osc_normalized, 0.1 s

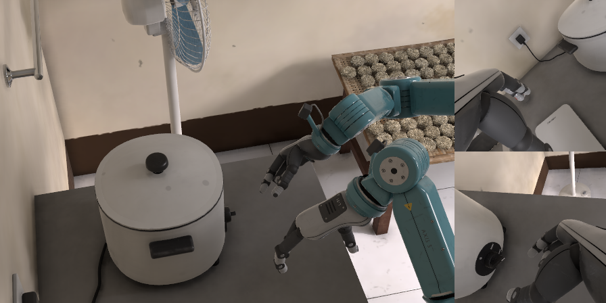R 560 -273 92, 71 54 -46, 14 -75 -65, 38, tips 15 11 124, 15 83 125, 6 44 74. L 566 32 276, 0 0 -100, -100 0 0, 96, tips 15 12 123, 21 -106 124, 4 -106 125. Camera 836 710 1248, -13 -69 -72, -98 21 -2

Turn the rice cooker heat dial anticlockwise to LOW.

[0.025, 0.016, -0.029, 0.068, -0.005, -0.087, 0.21, 0.000, 0.000, 0.000, 0.000, 0.000, 0.000, 0.000, 0.000, 0.000, 0.000, 0.000, 0.000, 0.000, 0.000, 0.000, -1.00, 0.000, 0.000, 0.000, 0.000, 0.000, 0.000, 0.000, 0.000, 0.000]
